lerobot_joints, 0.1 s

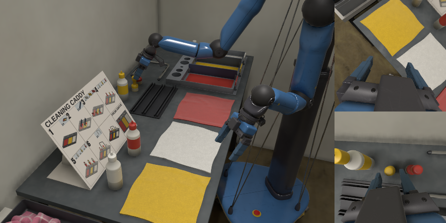R joints 16 21 82 0 -75 0, 647 -375 919, 45 -12 -88, -27 -96 0, 51. L joints 30 -11 132 11 -92 -18, 417 360 979, 50 7 -86, 14 -99 0, 94. Torso joints 740. Base. Camera 789 1153 1708, -16 -81 -56, -98 20 0
{"right_j1.pos": 15.8, "right_j2.pos": 21.4, "right_j3.pos": 81.7, "right_j4.pos": 0.2, "right_j5.pos": -75.2, "right_j6.pos": 0.0, "right_grip.pos": 55, "left_j1.pos": 29.6, "left_j2.pos": -10.9, "left_j3.pos": 131.7, "left_j4.pos": 10.6, "left_j5.pos": -92.3, "left_j6.pos": -18.2, "left_grip.pos": 100, "t1.pos": 739.9, "forward.pos": 0.0, "left.pos": 0.0, "turn_left.pos": 0.0}

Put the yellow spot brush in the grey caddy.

{"right_j1.pos": 15.8, "right_j2.pos": 22.7, "right_j3.pos": 77.4, "right_j4.pos": 0.2, "right_j5.pos": -72.2, "right_j6.pos": -0.1, "right_grip.pos": 55, "left_j1.pos": 29.6, "left_j2.pos": -10.9, "left_j3.pos": 131.7, "left_j4.pos": 10.6, "left_j5.pos": -92.3, "left_j6.pos": -18.2, "left_grip.pos": 100, "t1.pos": 739.9, "forward.pos": 0.0, "left.pos": 0.0, "turn_left.pos": 0.0}
